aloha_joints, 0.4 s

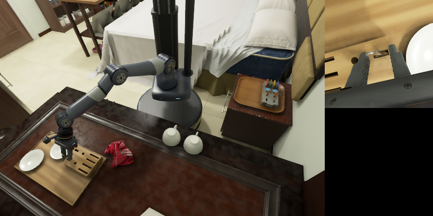R joints 43 76 23 13 53 -26, 659 -498 180, 46 -18 -87, -37 -93 0, 34. Torso joints 165. Base. Camera 1013 107 996, -65 -11 -75, -8 99 -8
[0.745, 1.328, 0.400, 0.226, 0.933, -0.461, 0.31, 0.165, 0.000, 0.000, 0.000]

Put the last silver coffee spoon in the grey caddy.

[0.746, 1.335, 0.398, 0.227, 0.929, -0.464, 0.06, 0.165, 0.000, 0.000, 0.000]
